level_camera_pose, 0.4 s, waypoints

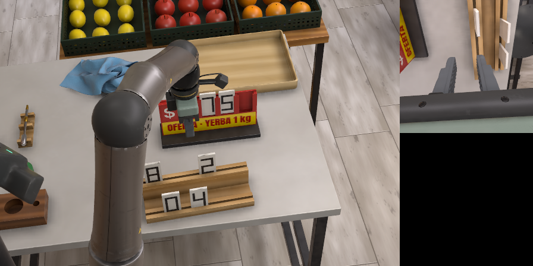R -90 1138 1068, 1 100 1, 14 1 -99, 28. Camera 1356, -4 74 68, 100 6 0
R477784517501600501514501401028

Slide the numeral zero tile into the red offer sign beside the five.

R466793493500600500516500401028
